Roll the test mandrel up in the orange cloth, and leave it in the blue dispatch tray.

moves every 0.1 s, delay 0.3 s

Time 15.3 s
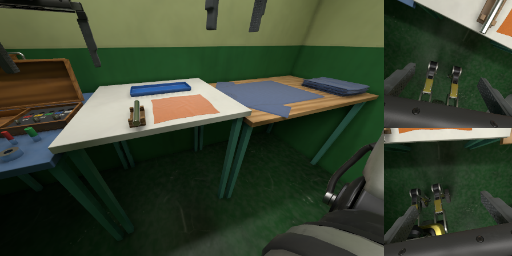C534 R523496335500600500587500549110e572475294 L439511317500600500587500549110e421489255 E470534

hold
E510506
E536521
E568540
E594556
E603561
E590553
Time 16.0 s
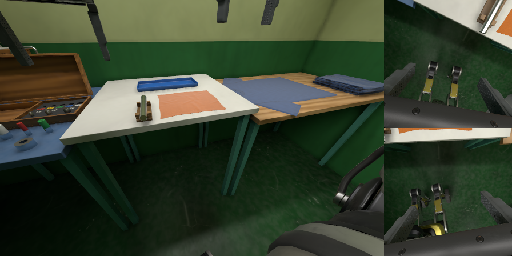C537 R532495333500600500591500541110e577474288 L447510322500600500591500541110e423488262 E475537

E560535
hold
hold
hold
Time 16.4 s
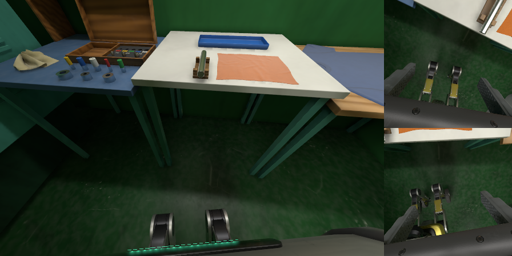C551 R571490314500600500600500501110e595469255 L488505337500600500600500501110e443483292 E498551

hold
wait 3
R500497500e500497500 L500497500e500497500
R500490500e500490500 L500490500e500490500
R500483500e500483500 L500483500e500483500
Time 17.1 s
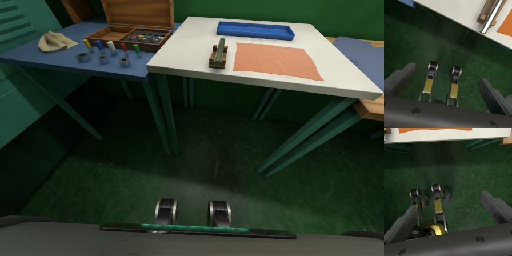C553 R576489309500600500600500495110e596468249 L496504339500600500600500494110e447482296 E502553

R500477500e499479501 L500477500e502479499
R500474500e497478501 L500474500e504478499
R500477500e498479500 L500477500e502479499
R500480500e500480500 L500480500e500480500
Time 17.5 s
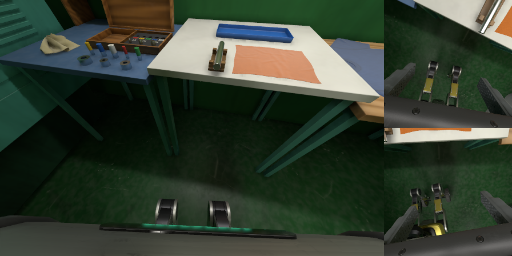C553 R576489309500600500600500495110e596468249 L496504339500600500600500495110e447482296 E502553

R500480500e500480500 L500480500e500480500
R500480500e500480500 L500480500e500480500
R500481500e501480500 L500481500e499480500
R500481500e501480500 L500480500e499480500
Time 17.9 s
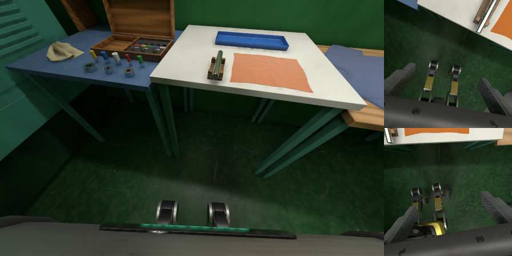C553 R576487309500600500600500495110e595468249 L496503338500600500600500494110e448482296 E502553

R500480500e500480500 L500480500e500480500
R500481500e501480500 L500482500e499481500
R500486500e503482498 L500486500e496482502
R500494500e503489498 L500493500e496489502
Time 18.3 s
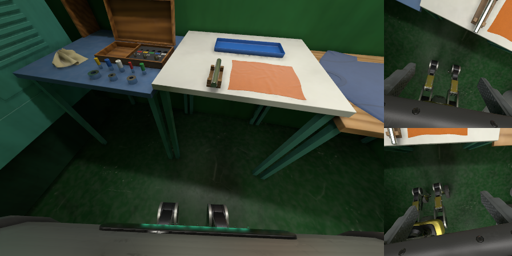C553 R576488309500600500600500495110e595468249 L496503338500600500600500494110e448482296 E502553

hold
hold
hold
L500499500
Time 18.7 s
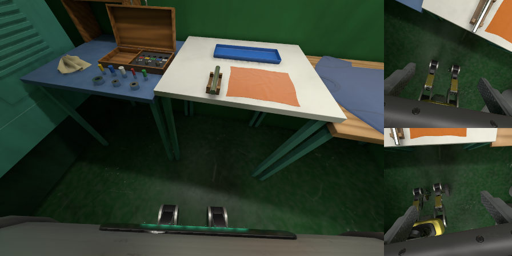C553 R576489309500600500600500495110e596468248 L496504338500600500600500494110e447482297 E502553

R500499500
B500500496
B500500488
B500500478
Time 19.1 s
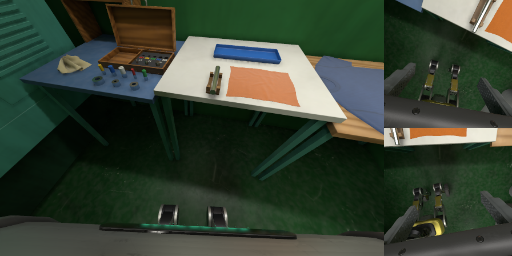C553 R576489309500600500600500495110e596468248 L496504339500600500600500495110e447482296 E502553

B500500467
R501500499 L501500500 B500500458
B500500450
L501500500 B500500442
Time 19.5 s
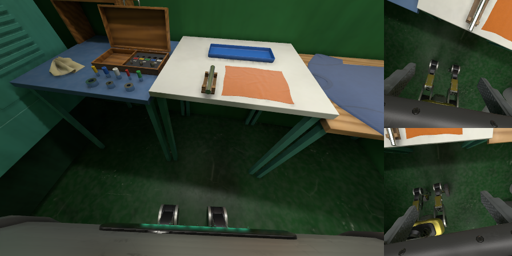C553 R576489309500600500600500495110e596468250 L496504339500600500600500494110e446482296 E502553

B500500435
R501500500 B500500430
B500500426
B500500423
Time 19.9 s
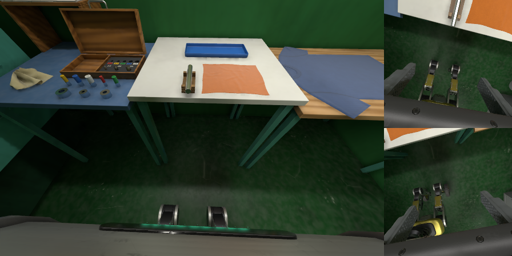C553 R576489309500600500600500495110e595468251 L496504339500600500600500494110e446482295 E502553

B500500421
B500500421
B500500423
B500500425
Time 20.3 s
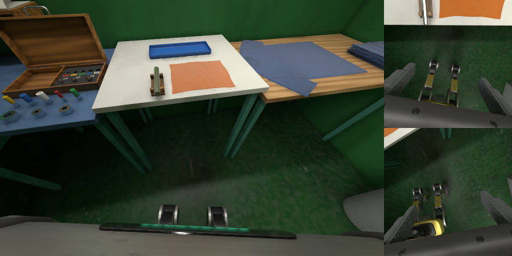C553 R577489309500600500600500495110e595468251 L496504339500600500600500494110e445482295 E502553

B500500428
B500500433
B500500440
B500500447
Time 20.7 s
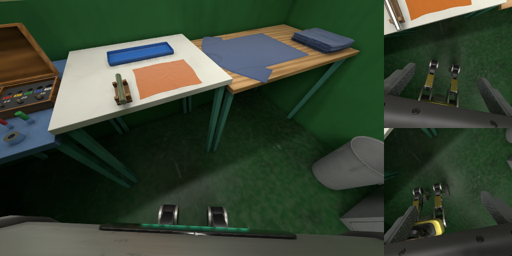C553 R577489309500600500600500495110e595468251 L496504339500600500600500494110e446482295 E502553

B500500455
R499500500 B500500464
B500500474
L499500500 B500500484
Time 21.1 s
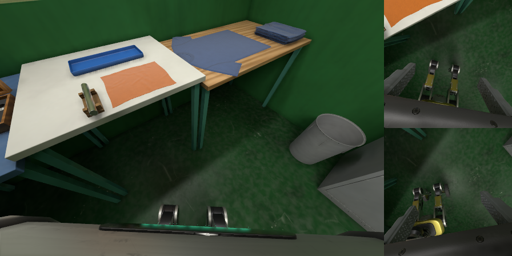C553 R577489309500600500600500495110e596468250 L496504339500600500600500494110e446482296 E502553

R499500501
L499500500 B505500504
B514500514
B525501524
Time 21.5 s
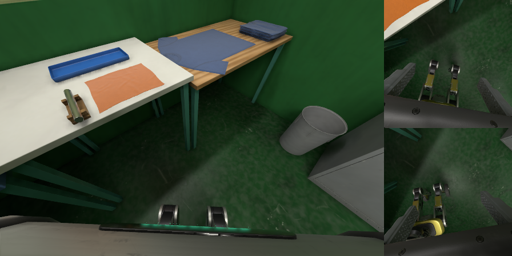C553 R576489309500600500600500495110e596468249 L496504339500600500600500494110e447482296 E502553

R499501503 L499501503 B535501533
B544501541
B551502549
L499501501 B557503555
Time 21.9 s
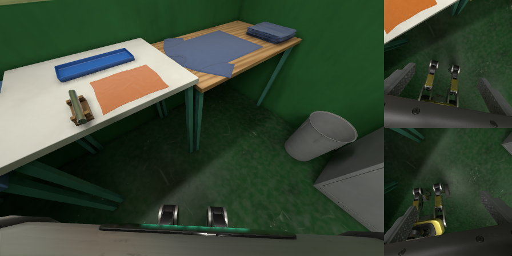C553 R576489309500600500600500495110e596468246 L496504339500600500600500494110e448482295 E502553

B562504560
R499500501 B565504563
B566504564
B566504564
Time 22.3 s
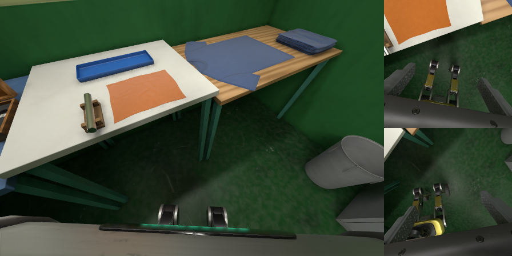C553 R576489309500600500600500495110e596468243 L495504339500600500600500494110e448482294 E502553

B565504563
R499499500 B562503560
B557503555
B550503549
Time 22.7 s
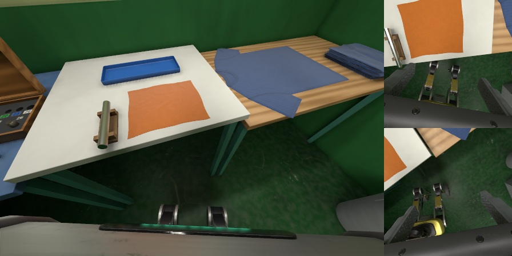C553 R576489309500600500600500495110e596468243 L495504339500600500600500494110e448482294 E502553

B543502542
L500499498 B535501534
R501500498 B525500525
B515500515
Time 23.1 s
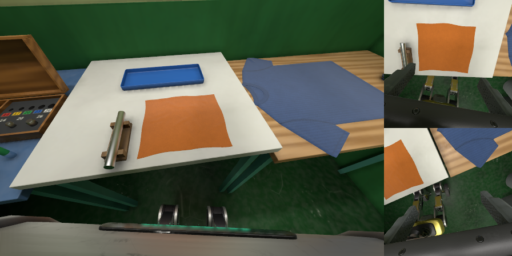C553 R576489309500600500600500495110e596468245 L495505339500600500600500495110e448482295 E502553

R501499497 L501499498
hold
hold
hold
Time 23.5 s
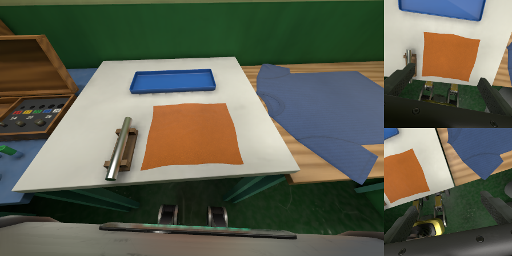C553 R576489309500600500600500495110e596468248 L495504338500600500600500494110e447482296 E502553

hold
hold
hold
hold
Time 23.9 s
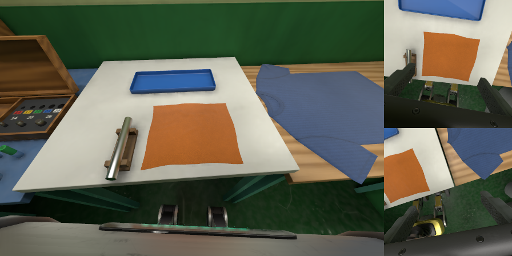C553 R576489309500600500600500495110e596468248 L496504339500600500600500494110e447482296 E502553

R501500499500501500500
R504501498501504501500
R507502495501507503500
R511503493501511504500
R513504491501515506500e511504483
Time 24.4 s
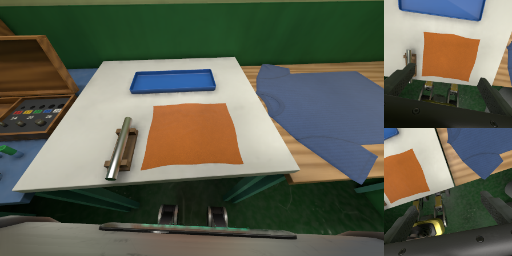C553 R577489309500600500600500493110e596468248 L496504339500600500600500494110e447482296 E502553

R515506489501517508500e513506479
R516508486501520509500e516510477
R517512485500523511500e519514475
R516515485499524514500e521517474
